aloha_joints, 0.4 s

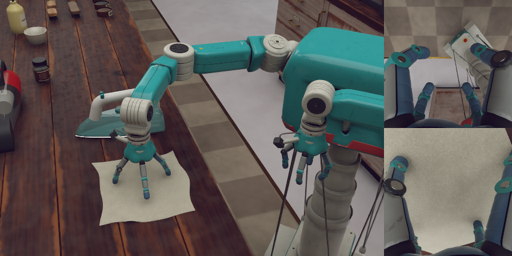R joints 76 66 -70 65 -86 88 62, 558 -453 9, 0 0 -100, -67 74 0, 126, tips 0 -74 123, 94 0 110, 0 74 122, -94 0 110. L joints 104 20 -73 82 -78 92 -6, 414 -43 91, 0 0 -100, 0 -100 0, 78, tips 0 49 124, 42 0 124, 0 -42 124, -42 0 124. Torso joints 386. Camera 1320 116 819, -73 -39 -57, -48 88 0
[1.820, 0.351, -1.275, 1.431, -1.366, 1.599, -0.113, 0.62, 0.000, 0.049, 0.124, 0.042, 0.000, 0.124, 0.000, -0.042, 0.124, -0.042, 0.000, 0.124, 1.334, 1.153, -1.219, 1.127, -1.502, 1.537, 1.090, 1.00, 0.000, -0.074, 0.123, 0.094, 0.000, 0.110, 0.000, 0.074, 0.122, -0.094, 0.000, 0.110, 0.386]

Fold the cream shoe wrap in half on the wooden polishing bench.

[1.821, 0.344, -1.276, 1.413, -1.365, 1.603, -0.123, 0.40, 0.000, 0.032, 0.124, 0.029, 0.000, 0.124, 0.000, -0.029, 0.124, -0.029, 0.000, 0.124, 1.309, 1.135, -1.230, 1.112, -1.509, 1.513, 1.083, 0.95, 0.000, -0.073, 0.123, 0.096, 0.000, 0.108, 0.000, 0.072, 0.123, -0.096, 0.000, 0.108, 0.384]
